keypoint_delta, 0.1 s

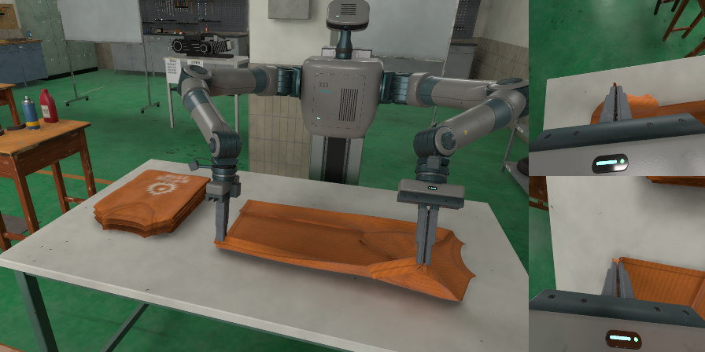R -113 575 865, -6 98 -17, 27 18 94, 4. L 349 481 644, -15 83 -53, -96 1 28, 3. Base. Camera 627, 1 41 91, 100 -1 0

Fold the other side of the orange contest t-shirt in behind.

R507498518495496487492497478 L514483539502495492493495494 B500500500
